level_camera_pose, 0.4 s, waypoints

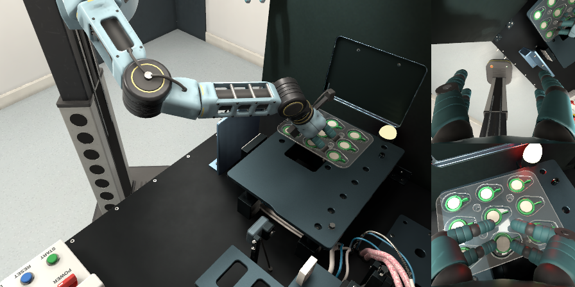R 275 632 675, 55 79 29, 47 0 -88, 20, tips 19 -18 109, 19 18 110, -19 18 109, -19 -18 110. L 95 343 942, 0 100 0, 3 0 -100, 112, tips 19 66 131, 19 -66 131, -19 -66 131, -19 66 131. Camera 786, -1 70 72, 100 1 0
R569658419555579529547500412020t500500500i500500500m500500500r500500500 L524586486500600500503500400112t500500500i500500500m500500500r500500500

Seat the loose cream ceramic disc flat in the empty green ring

R569660419555579528544500410019t500501501
